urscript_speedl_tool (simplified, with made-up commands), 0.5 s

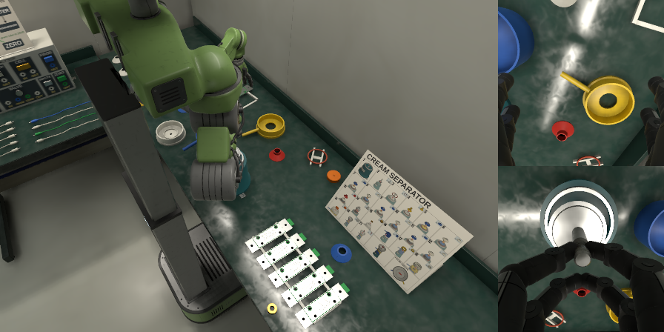R -92 870 871, -2 100 1, -56 -2 83, 3, tips 18 -9 145, 18 10 145, -18 5 145, -18 -4 144. L -69 910 1204, 0 100 0, 59 0 81, 126, tips 18 74 147, 18 -74 147, -18 -74 147, -18 74 147. Base. Camera 1919, -2 77 64, 100 2 0

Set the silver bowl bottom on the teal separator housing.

right: speedl(in_tool([0.004, -0.002, 0.004, -0.07, 0.04, 0.00]), a=5)
right: rq_move(255)
right: set_thumb([0.000, 0.000, 0.000])
right: set_index([0.000, 0.000, 0.000])
right: set_middle([0.000, 0.000, 0.000])
right: set_ring([0.000, 0.000, 0.000])
left: speedl(in_tool([0.000, 0.000, 0.000, 0.00, 0.00, 0.00]), a=5)
left: rq_move(0)
left: set_thumb([0.000, 0.000, 0.000])
left: set_index([0.000, 0.000, 0.000])
left: set_middle([0.000, 0.000, 0.000])
left: set_ring([0.000, 0.000, 0.000])
set_base([0.000, 0.000, 0.000])
